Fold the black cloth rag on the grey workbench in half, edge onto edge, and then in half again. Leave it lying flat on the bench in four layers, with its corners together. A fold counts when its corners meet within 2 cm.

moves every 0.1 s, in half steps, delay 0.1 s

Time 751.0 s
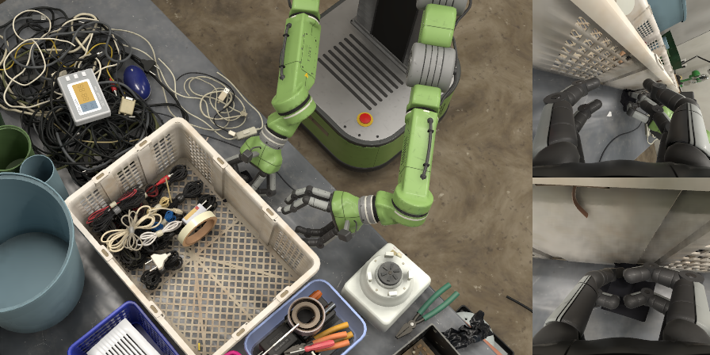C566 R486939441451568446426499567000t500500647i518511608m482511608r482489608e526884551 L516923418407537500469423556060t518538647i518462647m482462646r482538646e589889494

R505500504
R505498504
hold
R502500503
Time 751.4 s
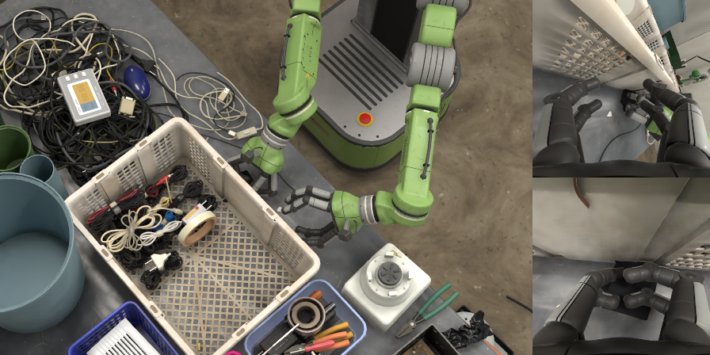C566 R486940441451568446426500567000t500500647i518511608m482511608r482489608e526885551 L516923418407537500469423556060t518538647i518462647m482462646r482538646e589889494

hold
hold
hold
R500494503
hold
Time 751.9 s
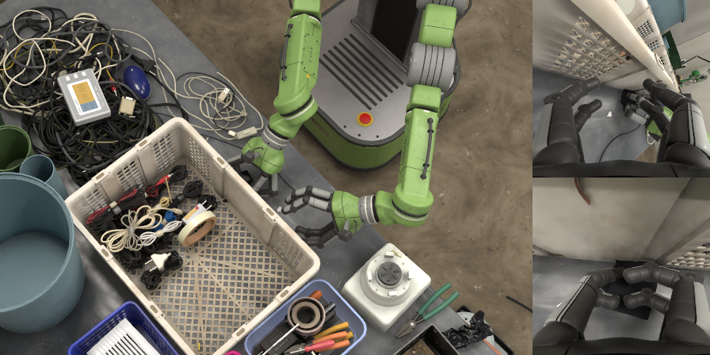C566 R487940441451568446426499567000t500500647i518511608m482511608r482489608e526885551 L516923418407537500469423556060t518538647i518462647m482462646r482538646e589889494

R501490504
R501488504
R502480503
R505476506
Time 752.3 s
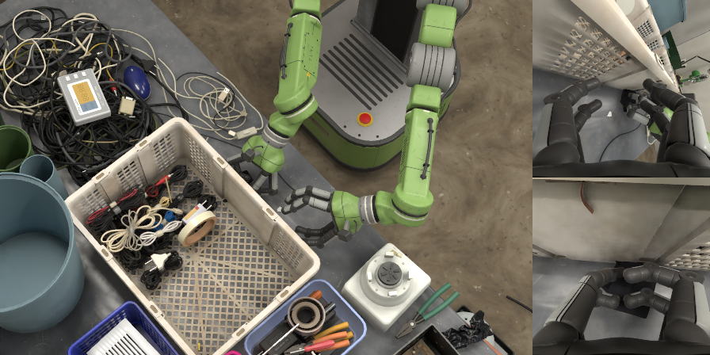C566 R487938441451568446426500567000t500500647i518511608m482511608r482489608e526885552 L516923418407537500469423556060t518538647i518462647m482462646r482538646e589889494

R509470508
R513468510502498499500
R523468513505494496500
R533474520509492493500
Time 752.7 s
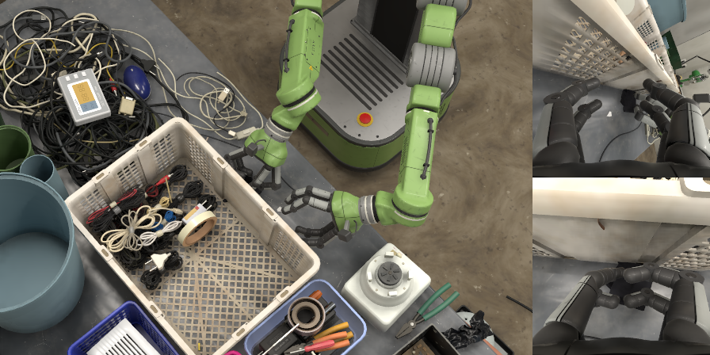C566 R489933442452569446425500566000t500500647i518511608m482511608r482489608e527887553 L516923418407537500469423556060t518538647i518462647m482462646r482538646e589889494

R541480524513490490500
R542482525514488489500
R534486521511490491500
R523490513508494494500
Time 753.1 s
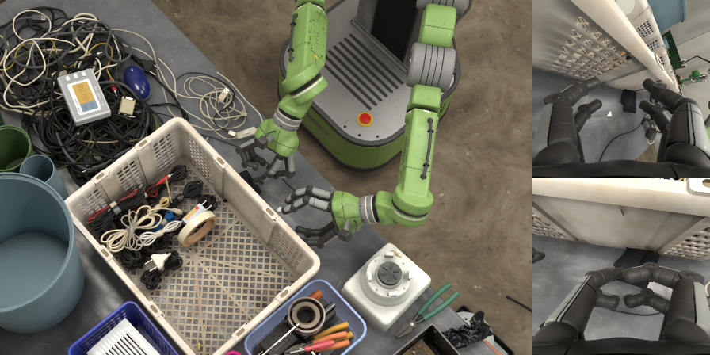C566 R497929447461576448420499560000t500500647i518511608m482511608r482489608e528888556 L516923418407537500469423556060t518538647i518462647m482462646r482538646e589889494

R511496507
hold
R501498504
hold
R501496504 L502496503499500498500
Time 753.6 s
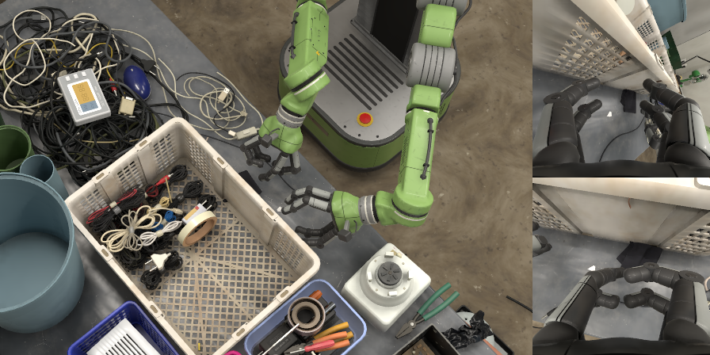C566 R500928448463578450419499559000t500500647i518511608m482511608r482489608e529888556 L516923418407537500469423556060t518538647i518462647m482462646r482538646e589889494

R499490511 L509488508496500495500
R498480524 L515476513494500492500
R496466544 L526458523490498487500
R493454559502500499500 L535444531485498484500
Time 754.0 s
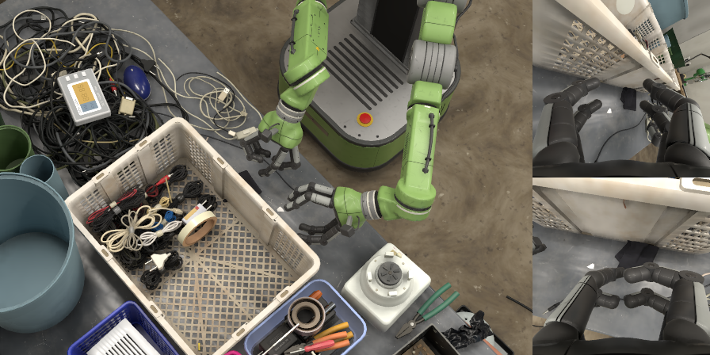C566 R499926451463578449419500559000t500500647i518511608m482511608r482489608e529889558 L518920420409541498466426558060t518538647i518462647m482462646r482538646e590889496

R491450570 L543438540482500481500
R488450573502498499500 L545440541485500481500
R483456579 L549446543488500484500
R477462584 L548450546489500486500
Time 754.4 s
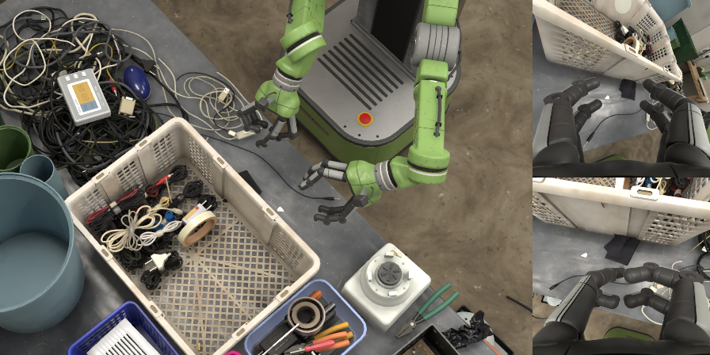C566 R498916465464578449418500557000t500500647i518511608m482511608r482489608e528894567 L527908427415552491456438565060t518538647i518462647m482462646r482538646e593889506

R473468589503498500500 L547452547489500486500
R471470590503496500500 L544452547491502485500
R467470591 L535462536493502488500
R467470591500498500500 L524474524495502494500
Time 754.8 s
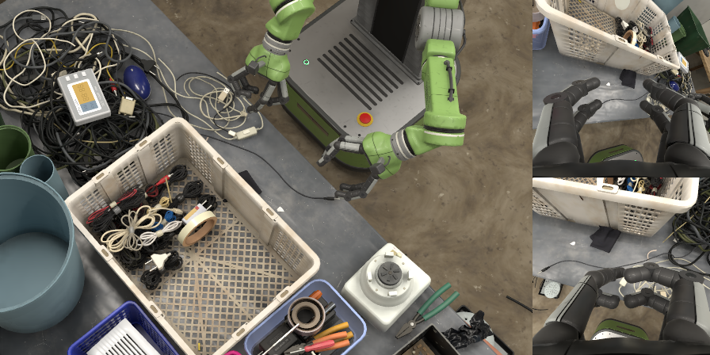C566 R492909483465579449417500556000t500500647i518511608m482511608r482489608e527899579 L537899436421559486450449569060t518538647i518462647m482462646r482538646e595887516

R467470591500496500500e495514552 L513488513
R468472593503496500500e495512549
R469472590503498500500e494508545
R472472585503498500500
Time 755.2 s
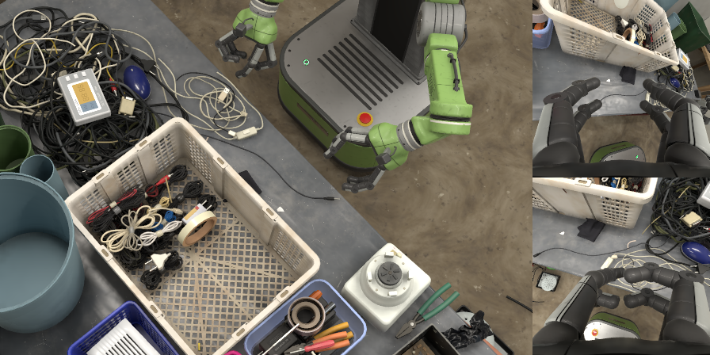C566 R486903501467578448415500553000t500500647i518511608m482511608r482489608e526902590 L540897438422560486449450570060t518538647i518462647m482462646r482538646e596886518

R479480567
R486486547
R491492525500500500500
hold
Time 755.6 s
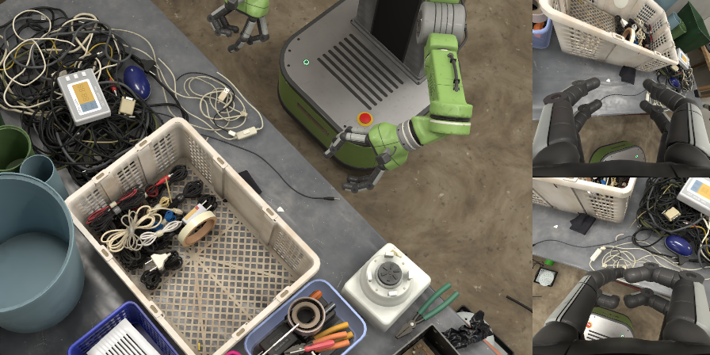C566 R482899514467579448415500553000t500500647i518511608m482511608r482489608e526902598 L539897438422560486449450570060t518538647i518462647m482462646r482538646e596886518

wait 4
R501500502
hold
hold
hold
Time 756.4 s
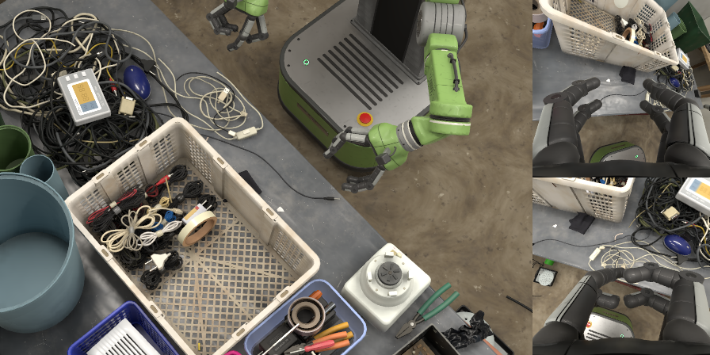C566 R482899514467579448415500553000t500500647i518511608m482511608r482489608e526902598 L539897438422560486449450570060t518538647i518462647m482462646r482538646e596886518

Rt501496502i500501504m500501504r500499505
Rt505481506i500510521m500510521r500490522
Rt511454507i500533537m500533537r500466537
Rt515438500i500550534m500550534r500450534
Rt511448495i500553518m500553518r500447518
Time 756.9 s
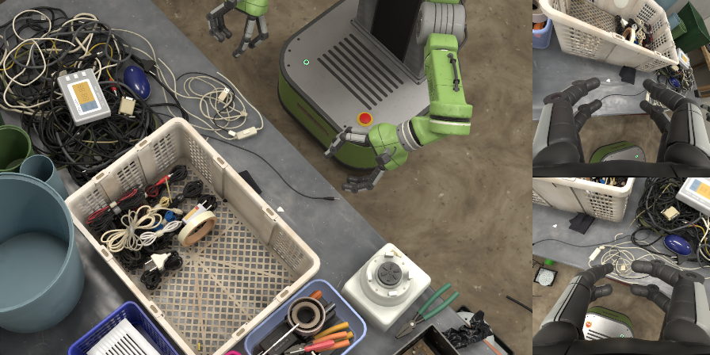C566 R482899514467579448415500553043t507470654i518529638m482528637r482471638e526902598 L539897438422560486449450570060t518538647i518462647m482462646r482538646e596886518

Rt507472494
Rt505486495
Ri500505499m500506499r500495499
hold
